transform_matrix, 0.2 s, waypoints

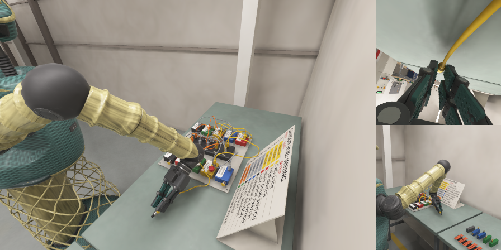R 644 -384 918, -62 -56 -55, 67 -74 0, 14. Base. Camera 750 -790 1510, 3 85 -52, 100 -7 -5
matrix: 0.408 0.669 -0.622 0.644 0.362 -0.744 -0.562 -0.384 -0.838 0.004 -0.545 0.918; gripper: 0.014
base: 0.000 0.000 0.000

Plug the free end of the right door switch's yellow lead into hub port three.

matrix: 0.518 0.547 -0.658 0.653 0.332 -0.837 -0.435 -0.380 -0.788 0.007 -0.615 0.969; gripper: 0.000
